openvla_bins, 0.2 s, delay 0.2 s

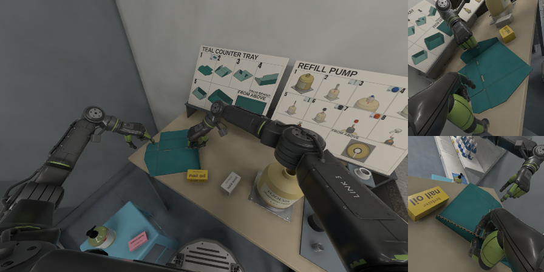R -34 58 655, -1 70 71, -98 14 -15, 0, tips 18 34 106, 20 50 108, 7 45 63, -10 43 56, -22 42 51. L -289 42 652, 12 68 73, -96 26 -8, 49, tips 15 -4 123, 15 -93 125, 6 -43 74, -10 -40 67, -21 -39 60. Base. Head 8 45. Camera 1342, 0 -70 -71

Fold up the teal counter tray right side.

128 115 115 128 128 128 94 126 116 136 125 146 136 128 127 132 128 127 132 129 127 131 128 131 130 128 128 128 58 128 122 134 129 136 130 128 128 126 128 128 126 128 127 126 128 128 128 128 128
